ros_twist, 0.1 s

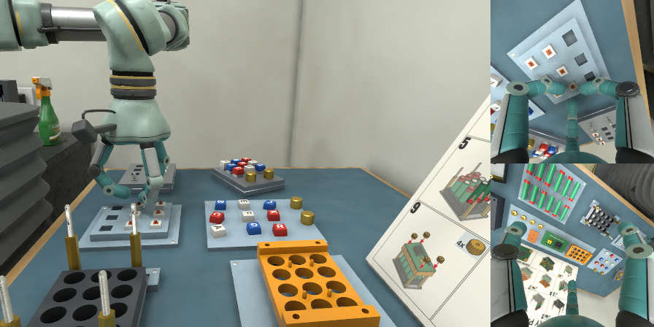R 419 -294 1076, 0 0 -100, 0 100 0, 142, tips 0 -82 147, 71 41 147, -71 41 147. L 372 40 832, 0 0 -100, -100 0 0, 24, tips 0 21 132, 17 -10 132, -17 -10 132. Camera 456 -429 1025, 15 95 -28, 99 -15 4

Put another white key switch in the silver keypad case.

right_twist: {linear: {x: 0.000, y: 0.000, z: 0.000}, angular: {x: 0.00, y: 0.00, z: 0.00}}
right_gripper: {position: 0.142}
right_thumb: {thumb_x: 0.000, thumb_y: 0.000, thumb_z: 0.000}
right_index: {index_x: 0.000, index_y: 0.000, index_z: 0.000}
right_middle: {middle_x: 0.000, middle_y: 0.000, middle_z: 0.000}
left_twist: {linear: {x: -0.002, y: 0.004, z: -0.017}, angular: {x: 0.00, y: 0.00, z: 0.00}}
left_gripper: {position: 0.025}
left_thumb: {thumb_x: 0.000, thumb_y: 0.000, thumb_z: 0.000}
left_index: {index_x: 0.000, index_y: 0.000, index_z: 0.000}
left_middle: {middle_x: 0.000, middle_y: 0.000, middle_z: 0.000}
